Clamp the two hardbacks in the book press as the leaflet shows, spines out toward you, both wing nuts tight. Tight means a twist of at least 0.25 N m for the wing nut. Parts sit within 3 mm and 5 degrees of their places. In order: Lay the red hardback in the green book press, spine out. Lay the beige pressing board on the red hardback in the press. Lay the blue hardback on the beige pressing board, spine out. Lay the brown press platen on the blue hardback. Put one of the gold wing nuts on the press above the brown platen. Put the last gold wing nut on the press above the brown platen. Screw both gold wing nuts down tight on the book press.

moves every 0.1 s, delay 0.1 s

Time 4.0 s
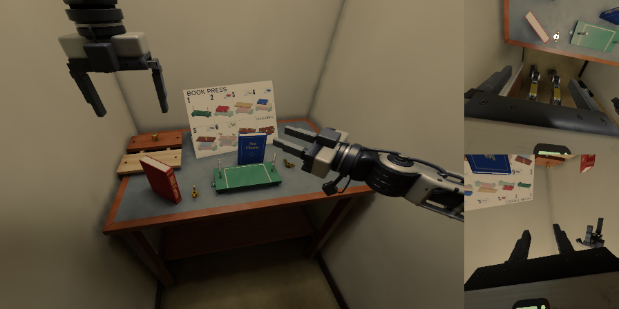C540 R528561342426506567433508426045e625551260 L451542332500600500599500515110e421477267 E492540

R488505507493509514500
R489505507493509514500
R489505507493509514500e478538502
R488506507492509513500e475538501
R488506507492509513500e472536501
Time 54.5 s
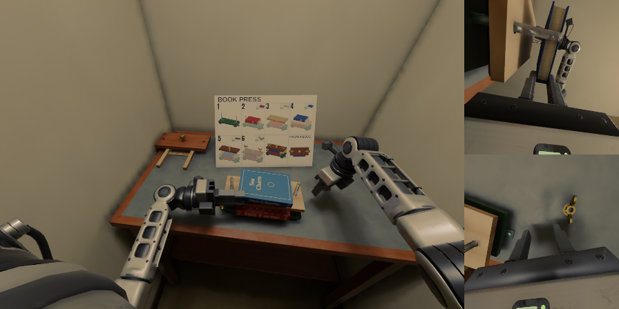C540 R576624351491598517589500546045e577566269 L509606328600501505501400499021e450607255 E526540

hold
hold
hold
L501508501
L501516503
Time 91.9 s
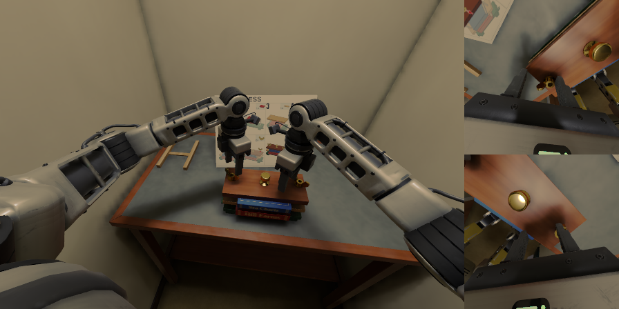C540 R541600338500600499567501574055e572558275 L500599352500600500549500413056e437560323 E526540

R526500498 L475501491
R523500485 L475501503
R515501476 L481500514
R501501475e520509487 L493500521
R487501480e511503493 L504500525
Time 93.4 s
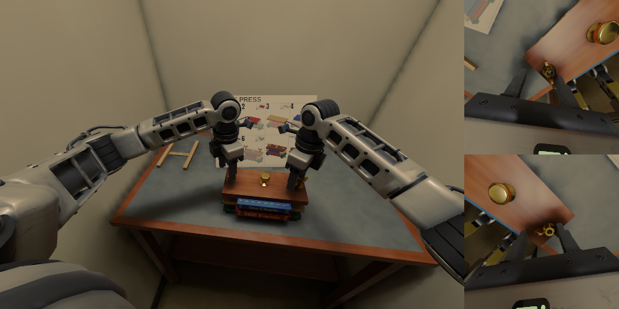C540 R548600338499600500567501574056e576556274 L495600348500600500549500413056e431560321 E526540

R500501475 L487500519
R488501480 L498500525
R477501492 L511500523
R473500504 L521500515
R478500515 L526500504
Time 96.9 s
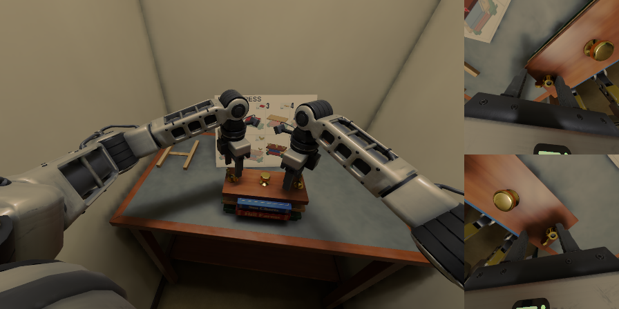C540 R546601340500600500567501574056e574556275 L500601351500600501548501412053e436560323 E526540

R513508503500500499479 L499509486499500500483
R505508504 L501508493
R501506502500500500500 L500506499
R500503500 L500503500
hold
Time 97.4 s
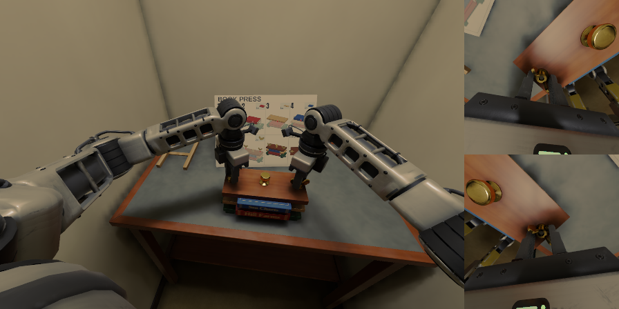C540 R551604341500600500567500574028e576557274 L499604347500600500548500412028e433562321 E526540

hold
hold
R501500500500500500472 L500500500500500500472
hold
R500500500
hold
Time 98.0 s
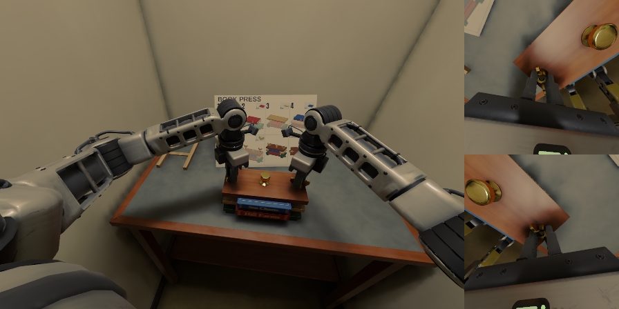C540 R551604341500600500567500574018e576557274 L499604347500600500548500412017e433562321 E526540

R500500500500505500500 L501500500500505500500
R500500500500514500500 L501500500500514500500
R500500500500521500500 L501500500500521500500
R500500500500523500500e500499500 L501500499500523500500
R500500500500523500500 L501500499500523500500
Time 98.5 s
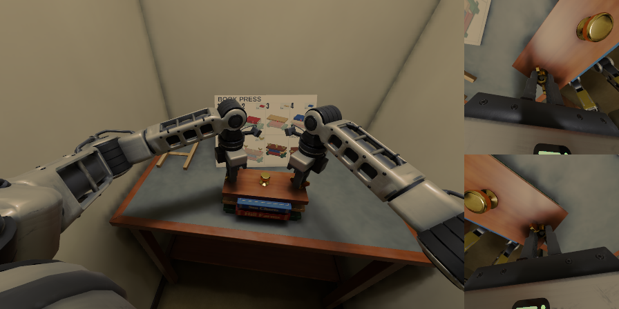C540 R551604341500600500579500561017e576558274 L499604347500600500532500405017e433562321 E526540

R500500500500523500500 L501500499500523500500
R500500500500522500500 L500500499499523500500
R500500500500521500500 L500500499499522500500
R500500500500517500500 L500500499500518500500
R500500500500510500500 L500500499500511500500
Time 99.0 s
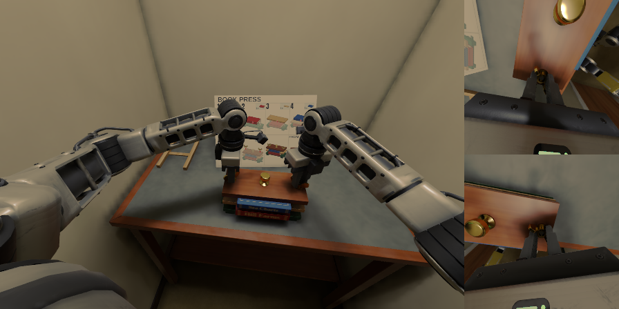C540 R551605341500600500597500525018e575559274 L499605347500600500493500400018e433560322 E526540

R500500500500506500500 L500500499500506500500
hold
hold
hold
R500500500500502500528 L500500499500503500528
hold
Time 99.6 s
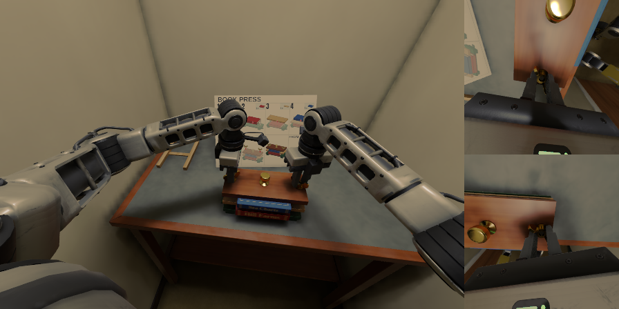C540 R551605341500600500598500517018e575559274 L499605347500600500485500401018e433560322 E526540

hold
hold
hold
hold
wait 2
R500492500 L499492500
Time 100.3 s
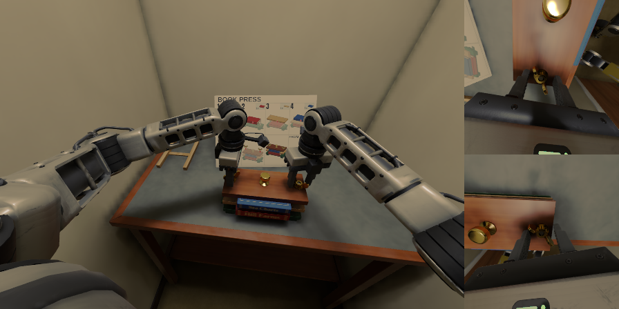C540 R551605341500600500599500516046e575559274 L499605346500600500482500402046e433560322 E526540

R502478500 L498477501
R508469499 L493468501e495483505
R514468498 L486468502e487477504
R520471497 L479471503e482477501
R525474497 L475474503e479480498
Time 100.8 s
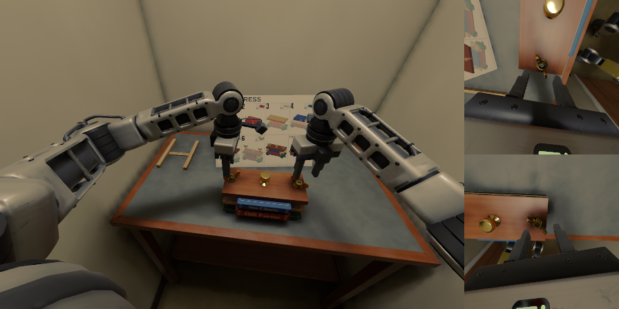C540 R554593340500600500599500516046e578554274 L496593347500600501482501402046e430553323 E526540

R522480497 L478481502e482484497
R513489498 L487490502e488487498
R505496500 L495496501
R502499500
hold
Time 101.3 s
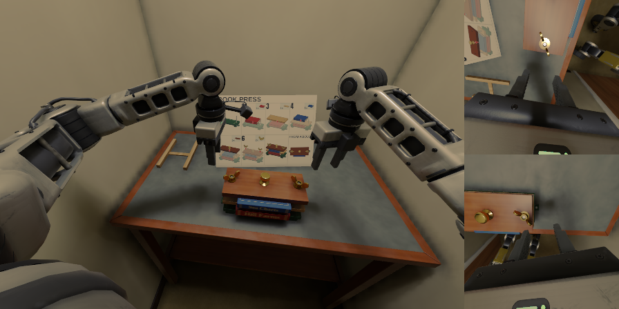C540 R563584339500600500599500516046e583550273 L487584348500600500482500402046e422545322 E526540

L500500500
hold
hold
hold
hold
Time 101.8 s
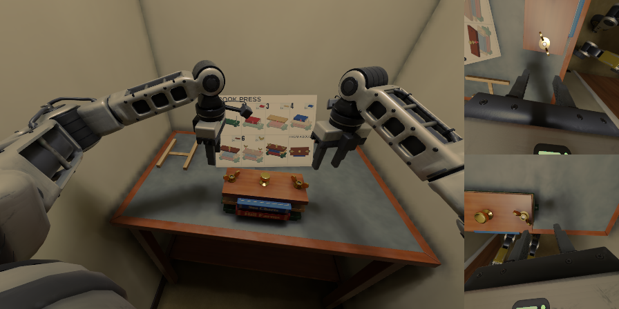C540 R563584339500600500599500516046e583550273 L487584348500600500482500402046e422545322 E526540

hold
hold
hold
hold
hold
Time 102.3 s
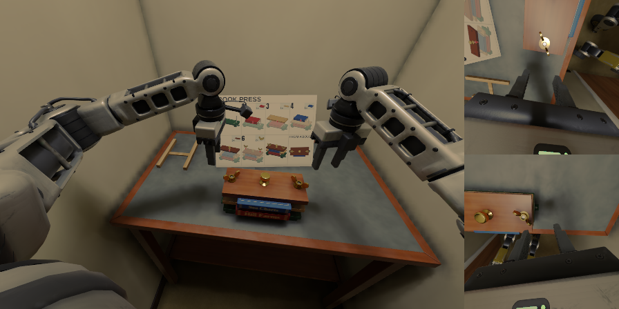C540 R563584339500600500599500516046e583550273 L487584348500600500482500402046e422545322 E526540

done
